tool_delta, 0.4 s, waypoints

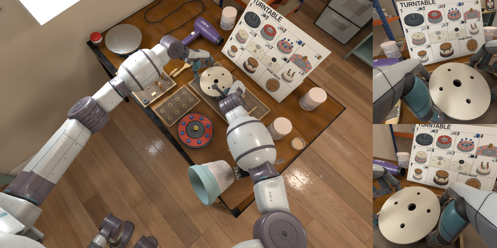R 183 912 494, -28 91 32, 76 1 65, 46, tips 18 14 153, 21 104 155, 9 56 78. L 88 911 604, 27 91 -32, -75 0 -66, 50, tips 19 -10 154, 20 -106 154, 9 -55 78. Base. Camera 1695, -1 94 34, 100 1 0

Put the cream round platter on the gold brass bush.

R506499499500500499498t503502500i501502500m500500501 L506499498500500501485t505492500i502507501m500500500 B500500500
